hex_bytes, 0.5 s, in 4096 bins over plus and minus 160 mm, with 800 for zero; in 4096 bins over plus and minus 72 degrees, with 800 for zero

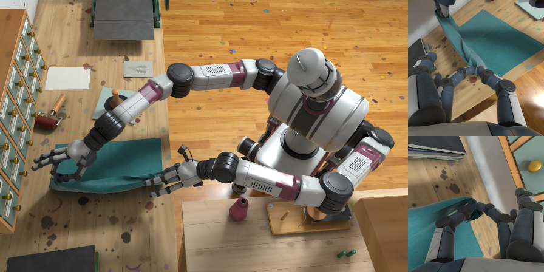R -356 1038 507, -67 53 -53, -71 -67 23, 0, tips 0 -10 144, 23 78 145, 0 7 145, -23 77 145. L -29 1041 534, -81 57 15, 42 38 83, 0, tips 0 9 145, 23 -77 145, 0 -9 146, -23 -78 145. Camera 1189, 8 83 55, 99 -10 0

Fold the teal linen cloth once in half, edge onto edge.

5F6865752885786716FEC8008008008008008008008008008008008009229FC8CE7B08589C9FFF8008008008008008008008187EF800800800
